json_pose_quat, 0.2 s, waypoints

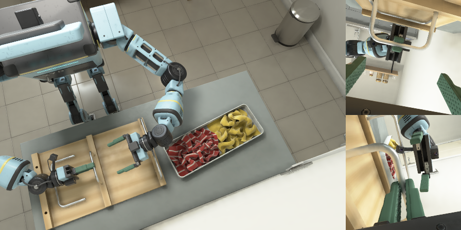R 573 6 119, 0 100 0, 0 0 100, 9. L 582 110 158, 6 -97 -24, 100 6 0, 108. Base. Camera 840 216 1205, -32 15 -94, 34 94 4
{"right": {"position": [0.573, 0.006, 0.119], "rotation": [0.002, 0.000, -0.708, -0.706], "gripper": 0.009}, "left": {"position": [0.582, 0.110, 0.158], "rotation": [0.447, 0.541, 0.574, -0.422], "gripper": 0.108}, "base": [0.000, 0.000, 0.000]}

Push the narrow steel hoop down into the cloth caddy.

{"right": {"position": [0.574, 0.006, 0.118], "rotation": [0.002, 0.000, -0.711, -0.703], "gripper": 0.028}, "left": {"position": [0.583, 0.110, 0.158]}}
